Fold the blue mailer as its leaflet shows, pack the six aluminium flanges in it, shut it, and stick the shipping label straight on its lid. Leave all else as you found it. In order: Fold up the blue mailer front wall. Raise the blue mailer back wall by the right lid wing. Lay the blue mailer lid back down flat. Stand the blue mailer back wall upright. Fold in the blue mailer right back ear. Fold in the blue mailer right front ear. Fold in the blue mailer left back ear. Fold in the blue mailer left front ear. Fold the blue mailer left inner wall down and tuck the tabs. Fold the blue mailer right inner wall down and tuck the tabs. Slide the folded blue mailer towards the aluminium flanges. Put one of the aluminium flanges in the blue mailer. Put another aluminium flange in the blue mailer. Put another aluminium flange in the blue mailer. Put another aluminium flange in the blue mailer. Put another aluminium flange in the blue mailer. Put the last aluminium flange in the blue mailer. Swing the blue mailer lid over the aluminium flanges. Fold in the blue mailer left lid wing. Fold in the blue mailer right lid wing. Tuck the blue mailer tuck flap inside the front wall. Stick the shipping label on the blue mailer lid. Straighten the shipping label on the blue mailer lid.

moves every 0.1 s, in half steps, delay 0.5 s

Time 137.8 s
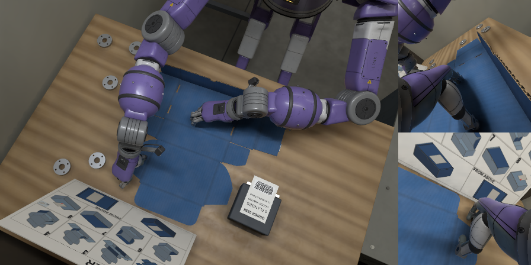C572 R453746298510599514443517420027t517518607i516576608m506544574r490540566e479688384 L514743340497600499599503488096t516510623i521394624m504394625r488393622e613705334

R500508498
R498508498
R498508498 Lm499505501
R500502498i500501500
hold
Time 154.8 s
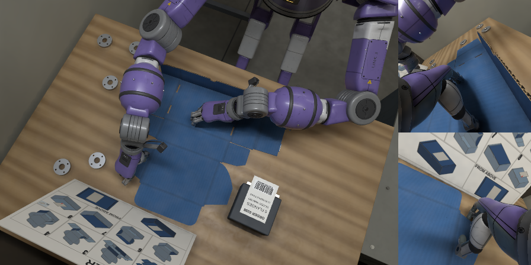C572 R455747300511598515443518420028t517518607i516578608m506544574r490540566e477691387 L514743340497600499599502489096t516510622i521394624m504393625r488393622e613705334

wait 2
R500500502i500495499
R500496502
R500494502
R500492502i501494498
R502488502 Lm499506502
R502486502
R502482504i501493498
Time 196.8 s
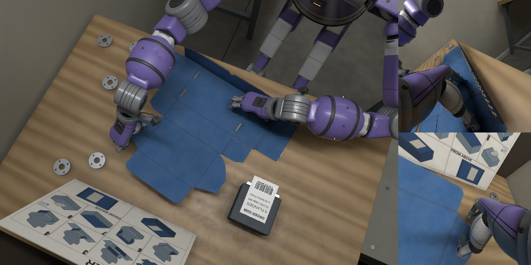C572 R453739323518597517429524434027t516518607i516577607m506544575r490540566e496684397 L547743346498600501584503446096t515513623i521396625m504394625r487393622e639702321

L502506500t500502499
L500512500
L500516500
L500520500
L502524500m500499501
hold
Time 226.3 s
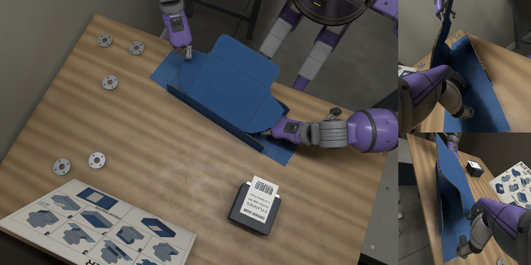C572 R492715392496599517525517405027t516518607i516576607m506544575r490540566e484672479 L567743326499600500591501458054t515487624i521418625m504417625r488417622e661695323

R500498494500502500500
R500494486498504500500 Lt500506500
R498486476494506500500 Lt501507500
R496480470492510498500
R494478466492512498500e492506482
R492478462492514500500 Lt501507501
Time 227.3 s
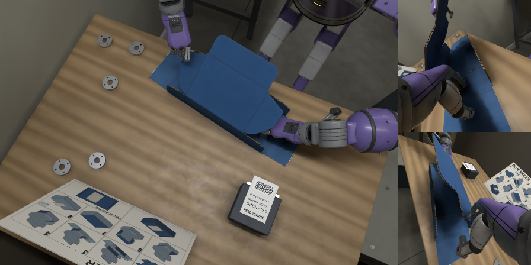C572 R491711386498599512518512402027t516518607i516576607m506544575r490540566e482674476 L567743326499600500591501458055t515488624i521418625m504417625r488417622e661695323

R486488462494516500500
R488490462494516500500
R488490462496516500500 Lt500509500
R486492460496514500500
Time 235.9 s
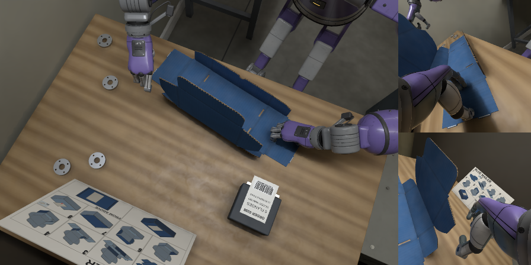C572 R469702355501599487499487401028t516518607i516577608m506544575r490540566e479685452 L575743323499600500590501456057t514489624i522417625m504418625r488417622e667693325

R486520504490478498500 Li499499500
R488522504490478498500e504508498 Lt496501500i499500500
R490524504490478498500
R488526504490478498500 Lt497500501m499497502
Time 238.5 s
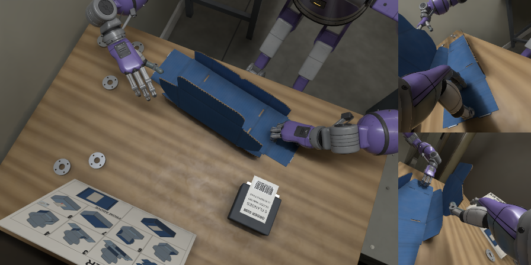C572 R461714359518593467545463419040t573579588i523639602m503629620r484606620e481693450 L575743323500600500589500455056t515488625i521418626m504417625r488417622e667692325

Rt468456497i500443502m503436453r506425454 Li499498500
Rt475471493m502478464r504469453
Rt486483494i500490498 Li499498499
Rt494494498i500495499m500499494r500500492
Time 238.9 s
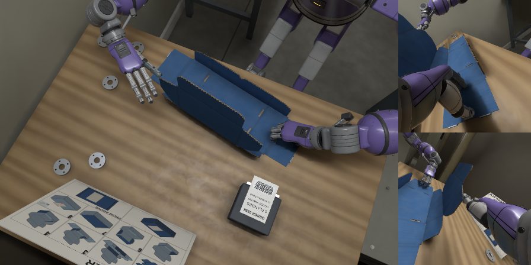C572 R461714360518593467545462419020t558600577i522631610m504640614r483637605e481693450 L575743323500600500589500455057t515489625i521418626m503416626r488417622e667692325

Rt497497499i500498499m500500496 Lm500501500
R500502496502498498500i500498499 Li501500500
R500500494504496496500i500499500r500500499
R500502490506494494500t499499499 Li500501501m500501501
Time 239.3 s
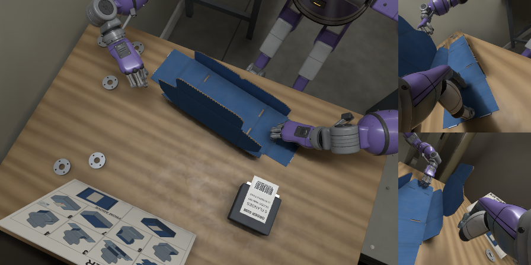C572 R461714360518593467545462419000t528551584i517553626m506544581r490540575e481693450 L575743323499600500589501455057t515489624i521418626m503416626r488417622e667692325

R502502488506494492500
R506502486508494492500 Lt501498500m500502501
R508502486508492492500 Li500501500
R510502486508492490500
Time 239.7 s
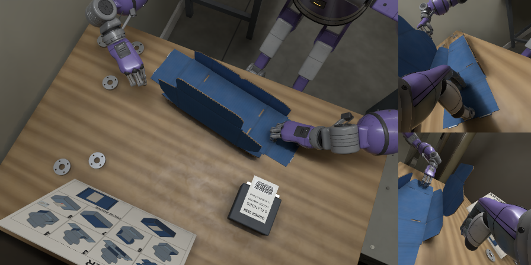C572 R461714360519593468545463419000t522545581i517549625m506544575r490540567e481693450 L575743323500600499589500455058t515489624i521417625m504416625r488417622e667692325

R512502484508492490500
R512502484508492492500
R514504484508492492500 Lm501502500
R516504484506492492500 Lt500497501
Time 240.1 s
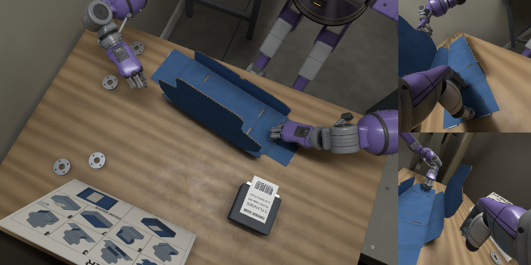C572 R462714358525593473547464419000t521544580i517548625m506544575r490540566e481692444 L574743323499600500589501455058t515489624i521417626m504417625r488417622e667692325

R518502482506492492500 Li499502500
R524504480506490492500 Lt500496501m500503500
R526506478506490492500
R526508480506490492500
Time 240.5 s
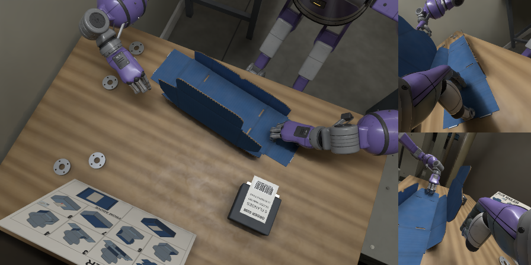C572 R465714356533592480549465420000t521544580i517548625m506544575r490540566e481691437 L574743323499600500589501455058t515490624i521417625m504417625r488417622e667692325

R524504482506490494500
R524500494502492498500
R524498508500492500500 Li500502500
R522498526498494502500 Lt500496500m500504500
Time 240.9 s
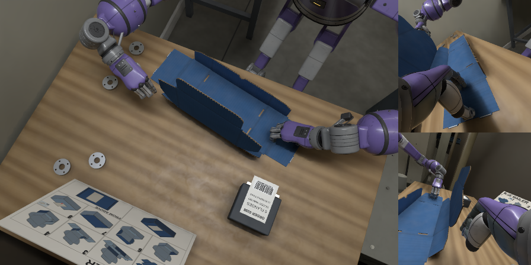C572 R470715352540591487553465423000t521544580i517548625m506544575r490540566e482691428 L574743323500600500589500455057t515489625i521417625m504417625r488417622e666692325

R526496534498494504500
R526498536496496504500e494510558
R526502534496496504500
R526506534496498504500
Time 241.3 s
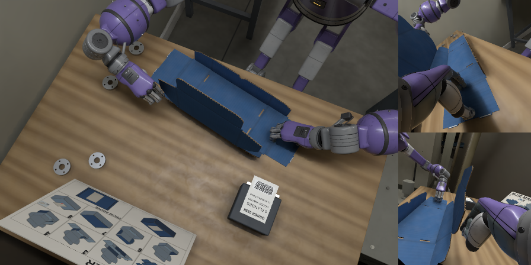C572 R475715350544590492556466425000t521544580i517548625m506544575r490540566e483691425 L574743323500600500589500455057t515489625i521417625m504417625r488417622e666692325

R526506532494500506500 Lt500495500
R524508530494500506500 Lm500505500
R524510530494500506500
R522512528496502508500
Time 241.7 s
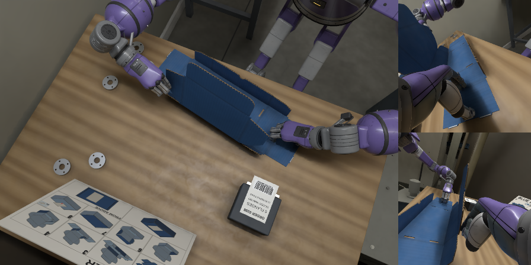C572 R480714357542591492560466428000t521544580i517548625m506544575r490540566e482694435 L574743323500600500589500455057t515489625i521418625m504417625r488417622e666692325

R522512526496504508500
R520514526496506510500
R520516524498506510500i500499500 Lt501494500
R518516522498506510500
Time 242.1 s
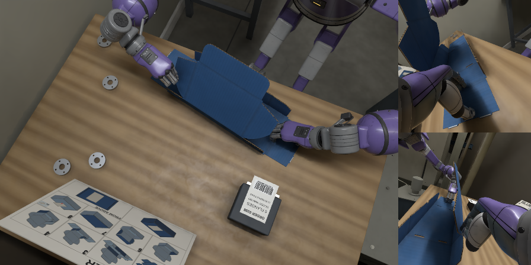C572 R486716365537592488562466430000t521544580i517548625m506544575r490540566e483696450 L574743323499600500589500455057t515489624i521418625m504417625r488417622e666692325

R516514516498504508500i500498499
R512512512498504506500 Lm500506500
R508508508
hold
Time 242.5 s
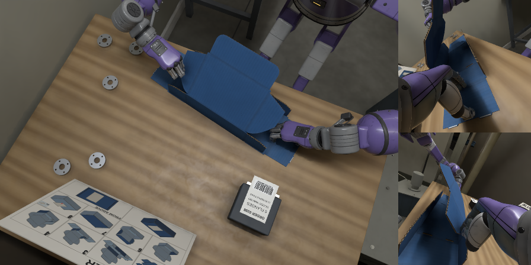C572 R490718370531594484563467429000t521544580i517549625m506544575r490540566e483695459 L574743323499600500589500455057t515490624i521418625m504417625r488417622e666692325

R500502498 Lt500493500i501502500
hold
hold
R502506502500500502500i500502501e498490510
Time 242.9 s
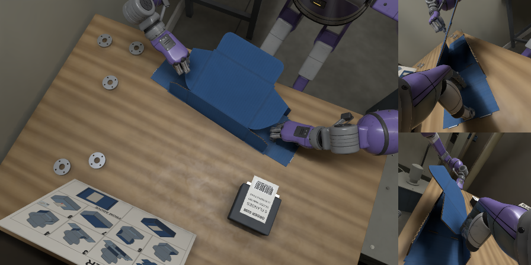C572 R493721374524595481562470427000t521544580i518546624m506544575r490540566e485693468 L574743323499600500589500455057t515490624i521418625m504417625r488417622e666692325

R506510506500502504500
R510514510500504506500i500503501 Lt500492500
R514518512500504506500i499503501 Lm500507500
R514520512500502504500i499503501
R512516512500502504500i499504501 Li499501501
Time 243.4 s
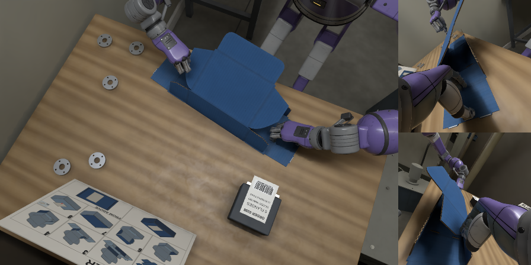C572 R494721375524595481562470427000t521544580i518545624m506544575r490540566e485693469 L574743323499600499589500455057t515490624i521418625m504417625r488417622e666692325

R508512508
R504510506500500502500 Li499501500
R500506502500500502500i499503501 Lt500491500
Ri499504501 Lm500507499
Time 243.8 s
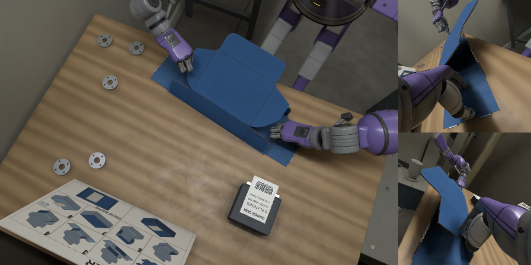C572 R496724377519596480561472426000t521544580i518546624m506544575r490540566e485689473 L574743323499600499589500455057t515490624i522418625m504417625r488417622e667693325

hold
Ri500502500 Lt501491500i499500500
Li500499500
Ri499503501
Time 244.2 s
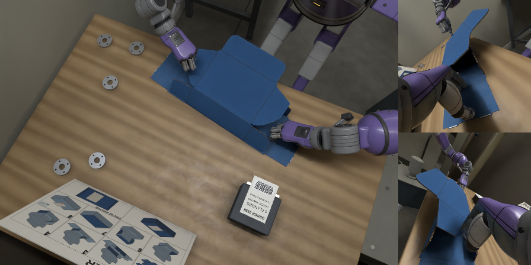C572 R497726380517596480561474425000t521544580i517548624m506544575r490540566e486687477 L574743323499600500589501455057t515489624i521418626m504417626r488417622e667693325

Ri499504501 Lm500508499
hold
R500502496i499503501
R498496492
R492488488500498498500
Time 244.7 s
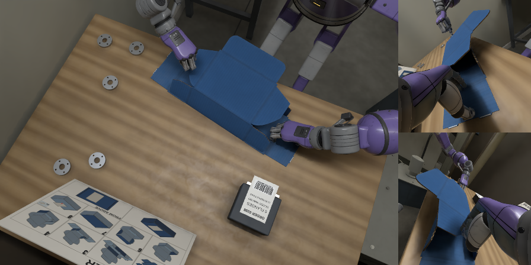C572 R497726380517597480561474425000t521544580i517548625m506544575r490540566e486687477 L575743323499600500589500455057t515489624i521418625m504417625r488417622e667693325

R488482484500498496500i500502500 Lt501491499
R484476478502498494500 Lm501509499
R482474476502498494500
R480476474500498494500i500499500 Lt501490500
R480480474500498494500 Li500499500m500509499
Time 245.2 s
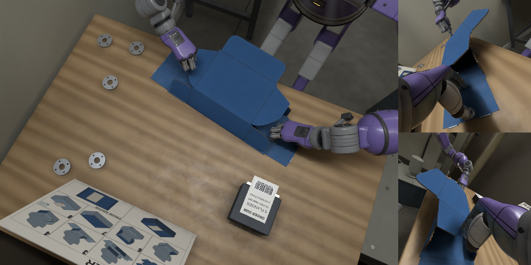C572 R497725379517597480561474425000t521544580i517550625m506544575r490540566e486687477 L574743323499600499589500455057t515489624i521418625m504417625r488417622e667693325

R480482474502498494500
R478484472502500494500
R476484470500500494500i500499500
R476486470500500492500i500498500
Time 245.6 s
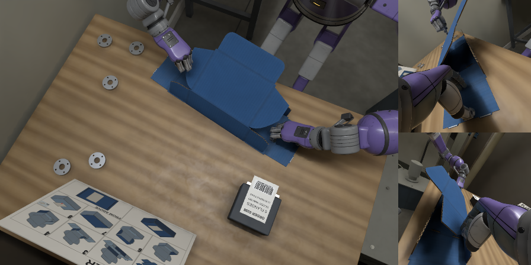C572 R494720375521596481561472426000t521544580i517551625m506544575r490540566e485690471 L574743322499600500589501455057t516489624i521418625m504417625r488417622e667693325

R476486470502500492500 Lt500490500m500510499
R478490472502502494500 Li500498500
R482492474500502496500
R488496480 Lt500489500
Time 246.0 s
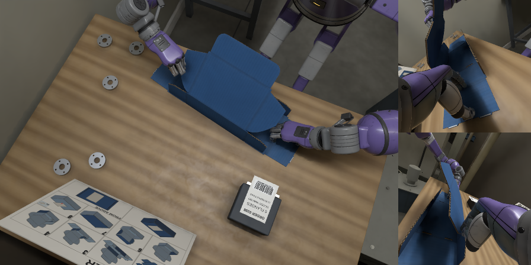C572 R489716370526595481561469427000t521544580i517550625m506544575r490540566e483693462 L574743322499600499589500455057t515489624i521418625m504417625r488417622e667693325

R490498486500500498500
R494500492
hold
hold
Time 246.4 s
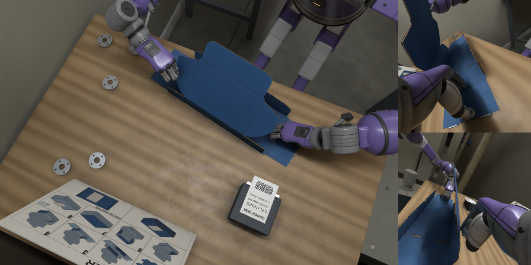C572 R485713364531593482559466426000t521544580i517548624m506544575r490540566e482695453 L574743322499600499589500455057t515489624i521418625m504417625r488417622e667693325

R488506498502498500500 Li500500501m500511499
R474514498502496498500
R462524498502494496500
R458532498502494496500 Lm500501500
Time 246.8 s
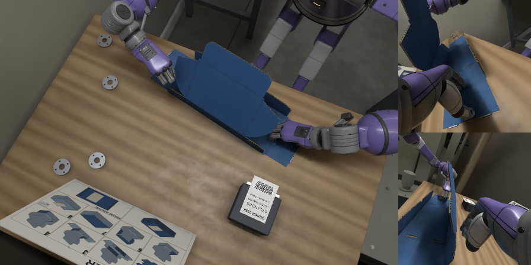C572 R483712362532593482558465426000t521544580i517548624m506544575r490540566e482695450 L574743323500600499589500455057t515489625i521417625m504417625r488417622e667693325

R462534498502492496500 Li500502500m500493501
R472536498502492496500 Lm500491501
R484540496502492496500 Lt501492500i500503500
R494546494502494498500 Lm500496500
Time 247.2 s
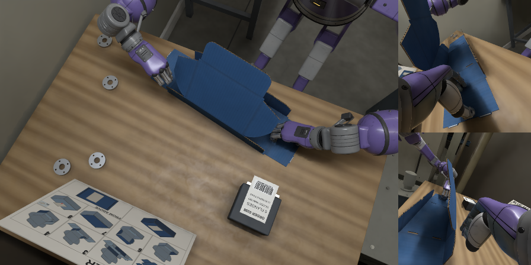C572 R480714362533593483559465427000t521544580i517548624m506544575r490540566e482695448 L575743322499600500589500455052t515488625i521416626m504426625r488417622e667693325

R504550490500496498500 Li500504499
R508554488500496498500 Lt501493499m500497500
R512548488500496498500 Li500505499
R514538494500496498500 Lt501494499i500504500
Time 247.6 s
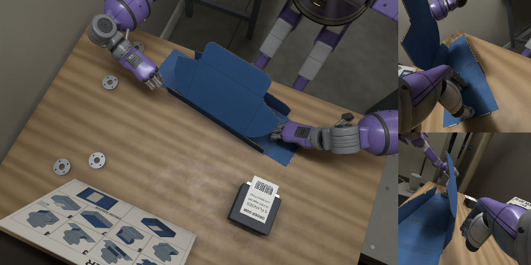C572 R473721362538592486562464430000t521544580i517548624m506544575r490540566e482695440 L575743322500600500589500455054t515487625i521415626m504420625r488417622e667692325

R518522510496500498500e504512530
R520506526492506496500
R522500532490510496500i500498500 Lt500494501i499504501
R522502526490512498500 Lm500497502
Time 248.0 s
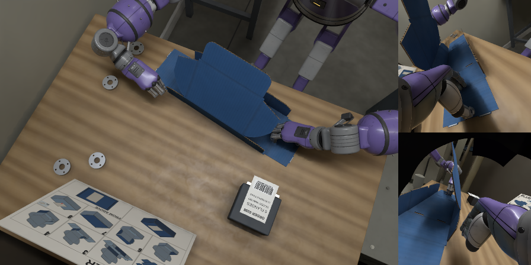C572 R474732361540591487564463433000t521544580i517548624m506544575r490540566e484698435 L575743322500600499590500455055t515487624i521417625m504418625r488417622e667692325

R520504520490512498500i500498500
R520502518490512498500i500501500 Lt501494500
R520502514490514500500
R518502512490514502500
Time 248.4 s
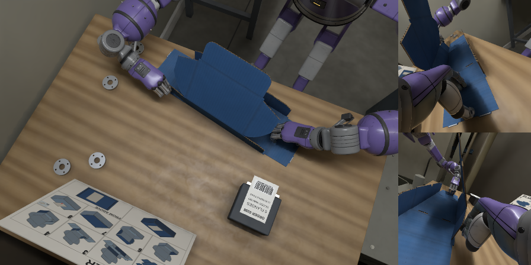C572 R478735364542589483562459433000t521544580i517548625m506544575r490540566e485702440 L575743322500600500589500455055t515488624i521417625m504418625r488417622e667692325

R516502508492512504500i499503501 Lt501495500m499498501
R516500506492512506500i499504501
R518500506492512508500
R518500504494512508500
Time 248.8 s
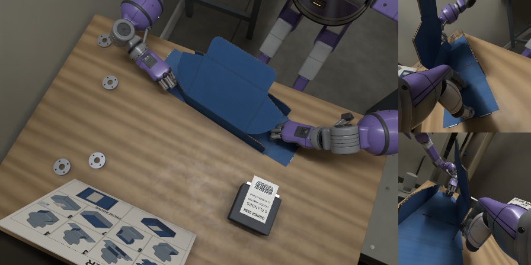C572 R483735368540588473555453431000t521544580i517547624m506544575r490540566e487704454 L575743322499600500589500455055t515488625i521418626m504418625r488417622e667692325

R518502502494510508500i500498500
R518502500494510508500i500497499
R520502498494512508500e506486534
R520504496494512510500
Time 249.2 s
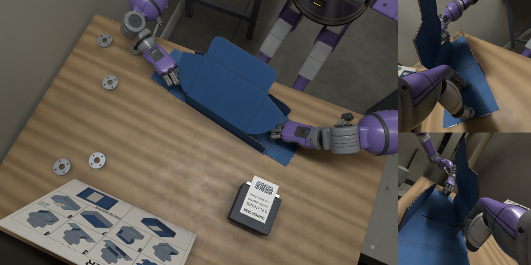C572 R486735370533587463550451429000t521544580i517549625m506544575r490540566e490705465 L575743322499600500589501455055t515488624i521418626m504418625r488417622e667692325

R520504496494510512500i500503501 Lm500497500
R522504494494510512500 Li500501499
R526506494496510512500 Lm500496500
R528508492496510512500i499504501 Li500499500m500497501
